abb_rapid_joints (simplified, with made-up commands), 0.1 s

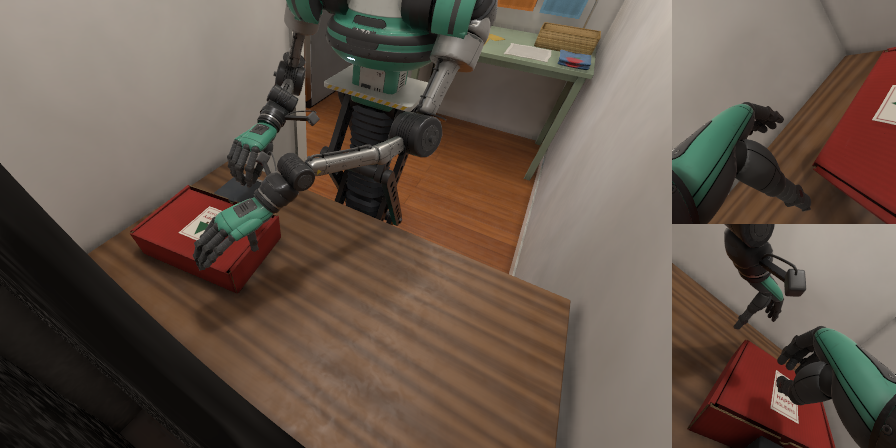R joints -6 21 -28 124 -17 -51 35, 451 -86 190, 45 6 -89, 88 13 46, 15, tips 11 42 123, 21 72 125, 4 73 125, -12 70 122, -28 72 109. L joints 33 0 -26 68 15 -43 -1, 635 1 157, 28 -13 -95, -86 40 -31, 96, tips 15 12 123, 22 -106 124, 4 -106 126, -13 -107 122, -28 -104 102. Torso joints 400. Base. Camera 912 417 694, -62 -36 -70, -53 85 4
T_ROB_R: MoveAbsJ [-5.5,20.7,-28.3,123.7,-17.2,-51.1,34.7], v10, fine, tool0;
T_ROB_R: g_MoveTo 15.2;
T_ROB_R: Set_thumb [10.9,42.5,122.6];
T_ROB_R: Set_index [21.2,72.4,125.1];
T_ROB_R: Set_middle [4.3,72.8,125.4];
T_ROB_R: Set_ring [-12.3,70.0,121.6];
T_ROB_R: Set_little [-27.9,72.4,109.1];
T_ROB_L: MoveAbsJ [33.2,0.2,-25.8,68.5,14.7,-42.9,-1.3], v10, fine, tool0;
T_ROB_L: g_MoveTo 96.0;
T_ROB_L: Set_thumb [14.7,12.3,122.9];
T_ROB_L: Set_index [21.5,-106.0,123.8];
T_ROB_L: Set_middle [4.0,-106.0,125.5];
T_ROB_L: Set_ring [-12.6,-107.1,121.5];
T_ROB_L: Set_little [-27.7,-104.1,101.8];
Set_torso [399.5];
Set_base [0.0,0.0,0.0];

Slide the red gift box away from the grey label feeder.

T_ROB_R: g_MoveTo 19.4;
T_ROB_R: Set_thumb [12.9,33.0,123.6];
T_ROB_R: Set_index [21.0,72.3,125.0];
T_ROB_R: Set_middle [4.3,71.3,125.4];
T_ROB_R: Set_little [-27.7,72.4,109.0];
T_ROB_L: g_MoveTo 95.4;
T_ROB_L: Set_thumb [14.8,12.3,122.8];
T_ROB_L: Set_index [21.5,-106.6,123.7];
T_ROB_L: Set_middle [4.3,-105.8,125.6];
T_ROB_L: Set_little [-27.7,-103.7,102.1];
Set_base [0.0,-0.1,0.0];
